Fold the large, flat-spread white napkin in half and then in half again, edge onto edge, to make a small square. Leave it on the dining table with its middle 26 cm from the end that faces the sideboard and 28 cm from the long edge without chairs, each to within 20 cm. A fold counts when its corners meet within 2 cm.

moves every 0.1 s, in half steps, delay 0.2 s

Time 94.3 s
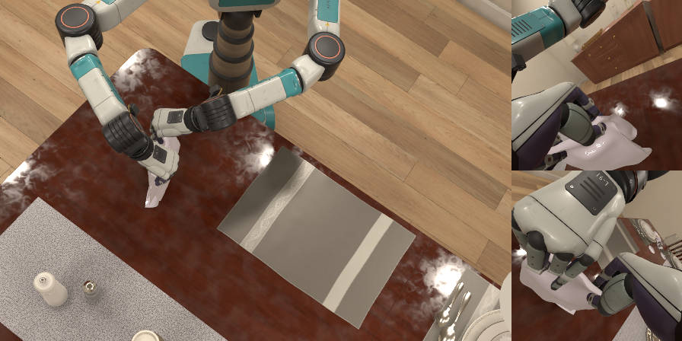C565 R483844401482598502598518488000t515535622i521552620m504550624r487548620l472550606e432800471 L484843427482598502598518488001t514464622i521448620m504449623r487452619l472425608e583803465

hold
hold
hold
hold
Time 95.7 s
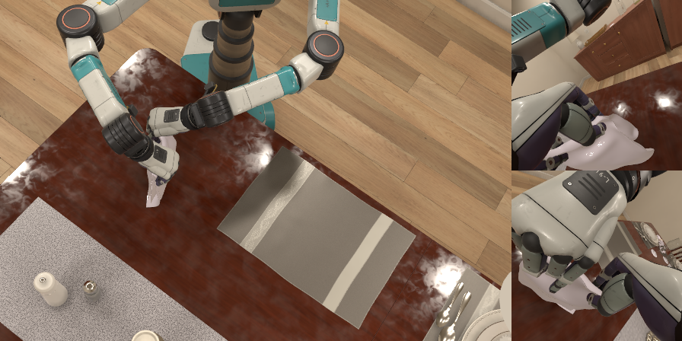C565 R483843401482598501598518494000t515535622i521552620m504550624r487548620l472550606e433800471 L481842427483598501598517494001t514464622i521448620m504449623r487452619l472425608e581801465

R499500503500492500500e504494494 L480506499500490500500
Re500494500 L487510501
R500502500500498500500 L496510500498498501500
hold
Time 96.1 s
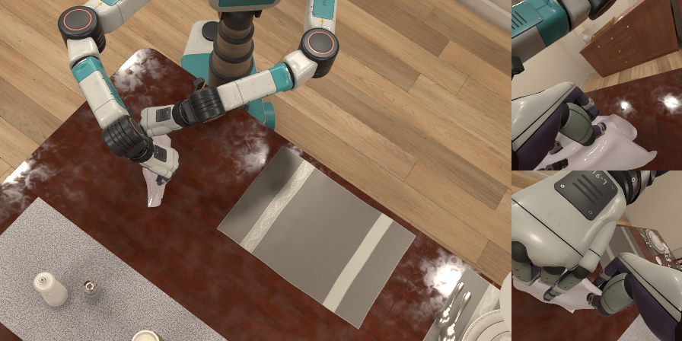C565 R482844401482598499598518503000t515535622i521552620m504550624r487548620l472550606e434800470 L476842427483599500598517503001t514464622i521448620m504449623r487452619l472425608e578800466

L500500500
hold
hold
hold
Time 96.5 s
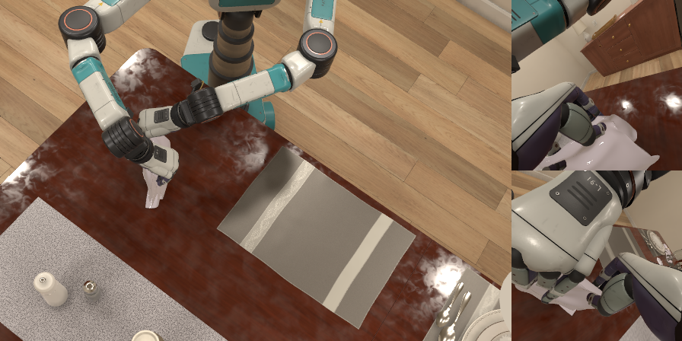C565 R482844401482598499598518504000t515535622i521552620m504550624r487548620l472550606e434800470 L475844427483598499598517504001t514464622i521448620m504449623r487452619l472425608e577800466

R501498502
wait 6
R500498500
R500492500 L501494502
R499484503 L501490502
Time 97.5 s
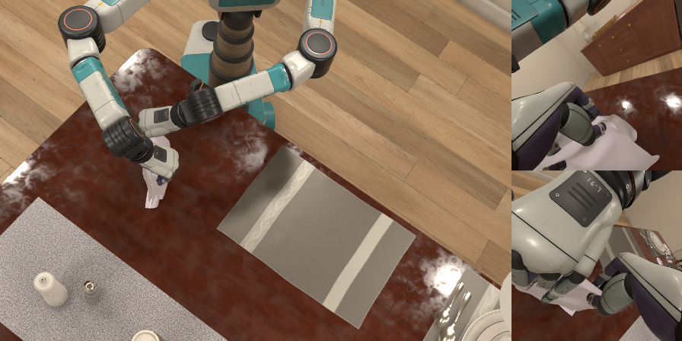C565 R482844401482598499598518504000t515535622i521552620m504550624r487548620l472550606e434799470 L475844427483598499598517504001t514464622i521448620m504449623r487452619l472425608e577800466

R495476504 L499484503500502500500e498486501
R493472503500502500500 L498482505
R485470501500506500500 L496480506500504500500
R478472504500506500500 L494480507500506500500
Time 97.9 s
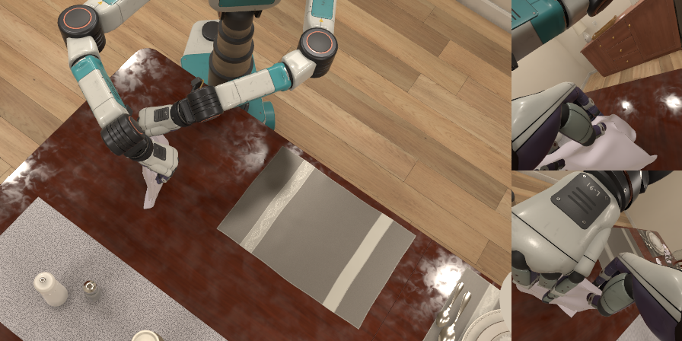C565 R482841401482598499598518504000t515535622i521552620m504550624r487548620l472550606e434798470 L475842427482598499598518503001t514464622i521448620m504449623r487452619l472425608e577799466

R472476504500506500500 L488484507500506500500
R470482505500506500500 L486486508500506500500
R472488504500506500500 L487490505500506500500
R474492504500504500500 L487494505500506500500
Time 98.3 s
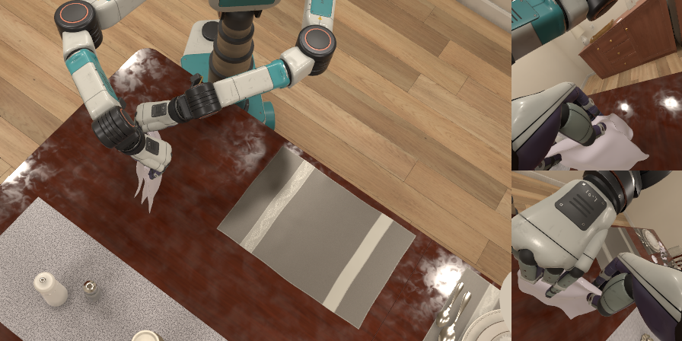C565 R477835402483598500598517499000t515535622i521552620m504550624r487548620l472550606e432796472 L473838428483598500598517499001t514464622i521448620m504449623r487452619l472425608e575797466

R478496504500504500500 L487498505
R484498502 L490498502
hold
L501498502
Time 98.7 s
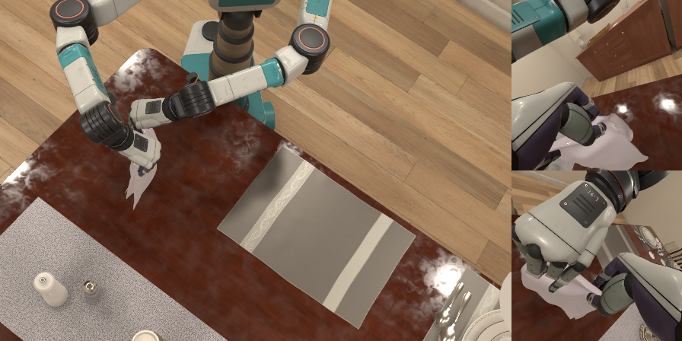C565 R472833403483599501598517496000t515536622i521552620m504549624r487548620l472550606e429796474 L470837429483598501598517496001t514464622i521448620m504449623r487452619l472425608e572797466

hold
hold
hold
hold
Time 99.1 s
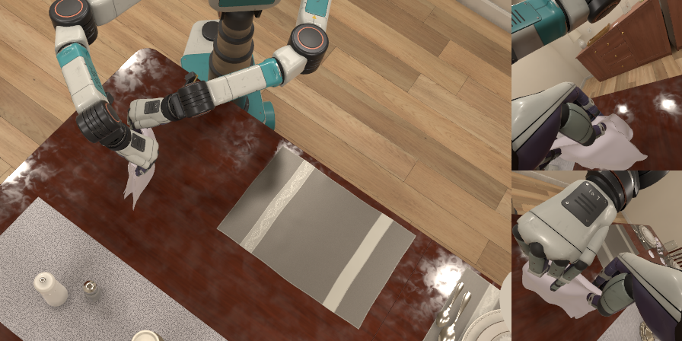C565 R471833403483598501598517495000t515536622i521552620m504549624r487548620l472550606e429796475 L470837429483598500598517496001t514464622i521448620m504449623r487452619l472425608e571797466

hold
hold
hold
hold
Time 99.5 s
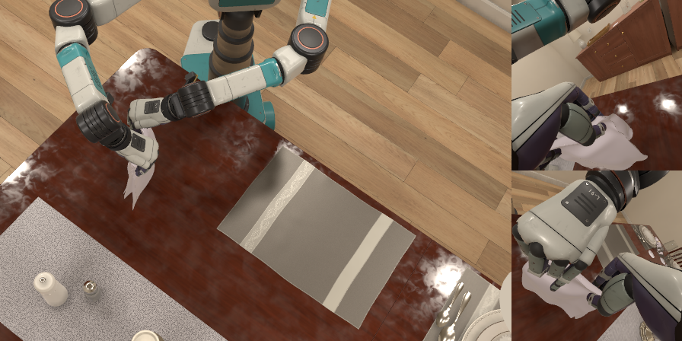C565 R471834403483598501598517495000t515536622i521552620m504549624r487548620l472550606e429796474 L470837429483598500598517496001t514464622i521448620m504449623r487452619l472425608e571797466

hold
hold
hold
hold
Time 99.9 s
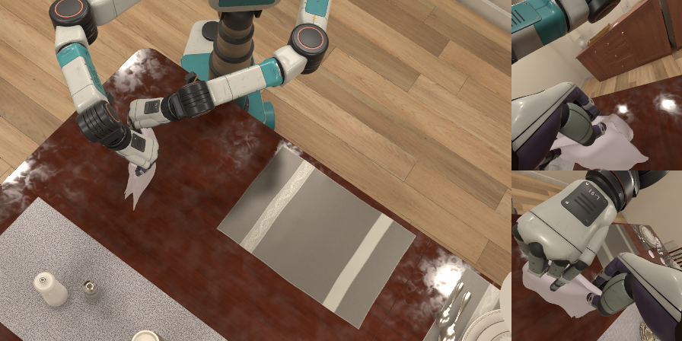C565 R471834403483598501598517495000t515536622i521552620m504549624r487548620l472550606e429796474 L470837429483598500598517496001t514464622i521448620m504449623r487452619l472425608e571797466

hold
hold
L498500501
R498502501 L494504502
R496508501500498500500 L490508502500498500500
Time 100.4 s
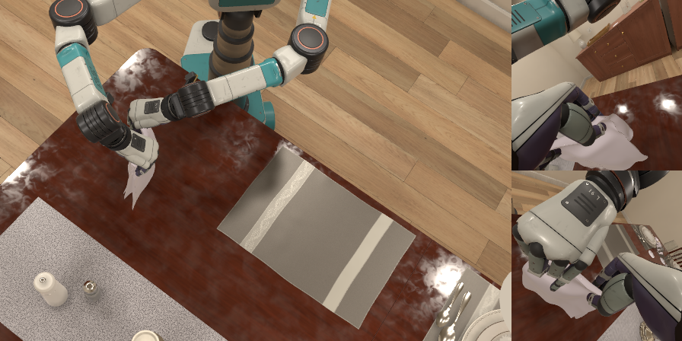C565 R471834403483598501598517495000t515536622i521552620m504549624r487548620l472550606e429796474 L470837429483598500598517496001t514464622i521448620m504449623r487452619l472425608e571797466

R496514501500496500500 L485514501500496500500
R501518502500494500500 L483518500500494500500
R510520503500494500500 L494522500500494500500
R520522501500494500500 L509522501500496500500
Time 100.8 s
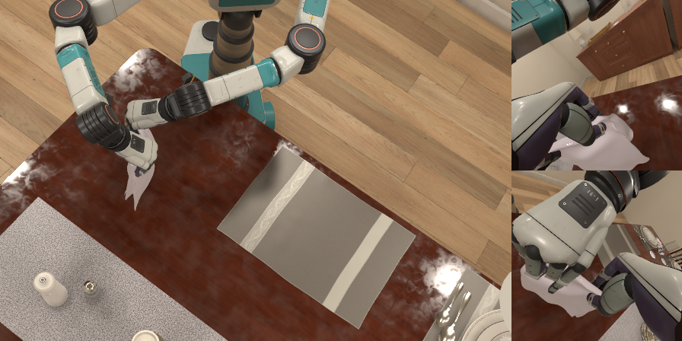C565 R470835403483598500598517497000t515536622i521552620m504549624r487548620l472550606e429797475 L468839429483598500598517497001t514464622i521448620m504449623r487452619l472425608e569798467

R528518500e508500493 L523518500
R532510499 L532512499500498500500
R533504498 L533506498
R533506498 L533504498e536498495
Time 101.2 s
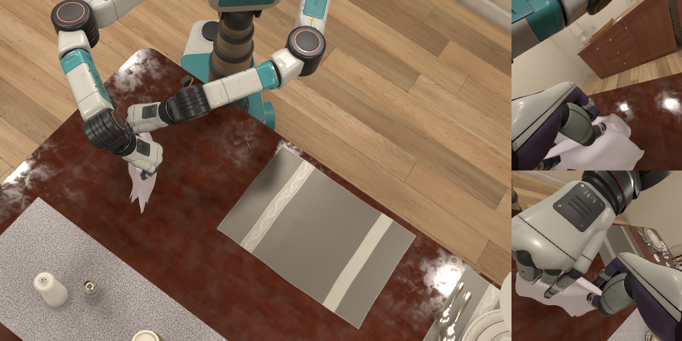C565 R474840403483598500598517501000t515536622i521552620m504550624r487548620l472550606e430798474 L469843429483599500599517500001t514464622i521448620m504449623r487452619l472425608e571800467

R531506497 L532504499e533496496
R527506498 L529504497e527500498
R522504500 L522502500
R513504499 L515502501
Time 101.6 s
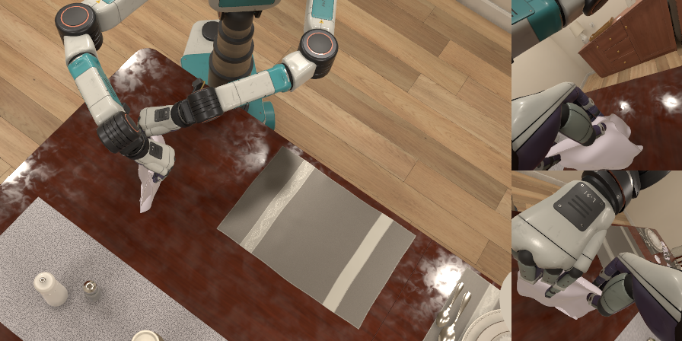C565 R481842402483598500598517501000t515536622i521552620m504550624r487548620l472550606e433799471 L476845428483599500599517501001t514464622i521448620m504449623r487452619l472425608e579800465

R506502500
hold
L501498502
hold
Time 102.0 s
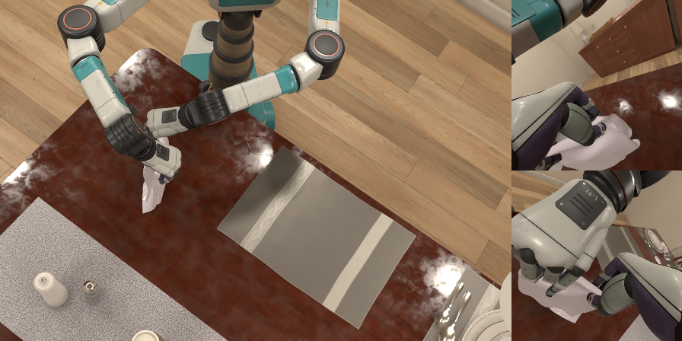C565 R484843402483598500598517501000t515536622i521552620m504550624r487548620l472550606e434799470 L480846428483598500598517501001t514464622i521448620m504449623r487452619l472425608e582801465

hold
hold
hold
R496504495500502500500 L500500496500502500500
R491508488500504500500 L503502490500504500500
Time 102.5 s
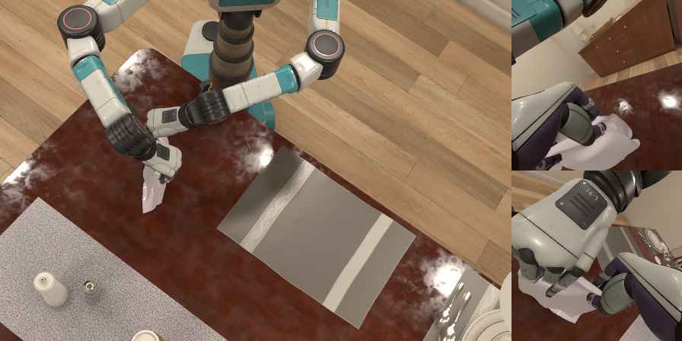C565 R484843402483598500598517501000t515536622i521552620m504550624r487548620l472550606e434799470 L480845428483599500599517501001t514464622i521448620m504449623r487452619l472425608e582801465

R487514483500506500500 L507504484500506500500
R491518482500508500500 L512506482500508500500
R507516484500508504500 L522506485500508504500
R524512489500506506500 L532508490500508506500
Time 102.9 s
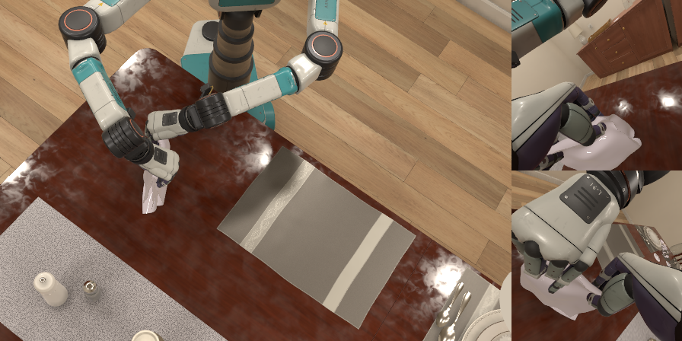C565 R483845399483599500598517498000t515536622i521552620m504550624r487548620l472550606e435800470 L480846426483598500598517498001t514464622i521448620m504449623r487452619l472425608e581802465

R535510495499504509500 L538510494501506508500
R540510498500504511500 L538510498502502510500
R537512496500504511500e523492482 L538512498502502510500
R537516496500502511500 L539514496500502511500e542522503
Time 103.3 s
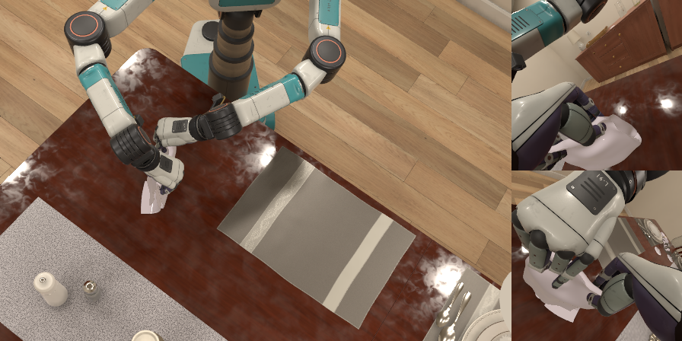C565 R487848397479598502597522493000t515536622i521552620m504550624r487548620l472550606e438801467 L487848423478598502597522492001t514464622i521448620m504449623r487452619l472425608e585807466

R535518497500500511500 L537520496500502511500
R535520497500500511500 L537520496502502512500
R533522498501502513500 L536522499502502512500
R532526499502502512500 L534524500501500513500
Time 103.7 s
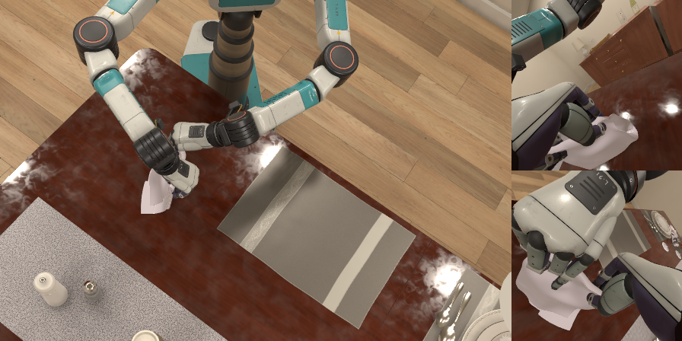C565 R494852396470595502595530491000t515535622i521552620m504550624r487548620l472550606e444800463 L495851423470596502595530491001t514464622i521448620m504449623r487452619l472425608e595813467

R530528499502500512500 L530528499501500513500
R528530500501500513500 L529530497502500512500
R525528499500500511500 L525528497502500512500
R519526499500500511500 L521526498502500510500
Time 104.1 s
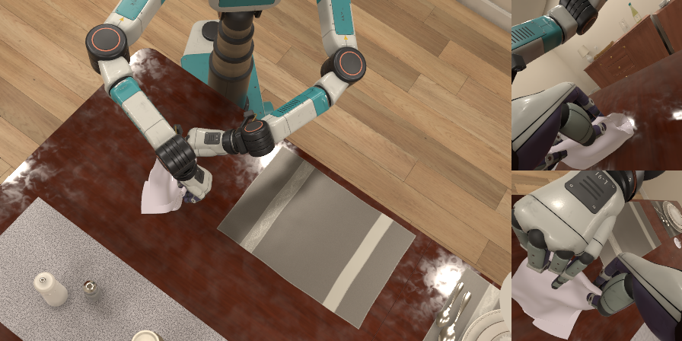C565 R501858395461592504592539491000t515535622i521552620m504550624r487548620l472550606e451801459 L502857422461592503592539491001t514464622i521448620m504449623r487452619l472425608e602822470

R515522499501500508500 L515522501500500506500
R511514500500500504500 L511516500500500504500
R504506500 L504506500
hold
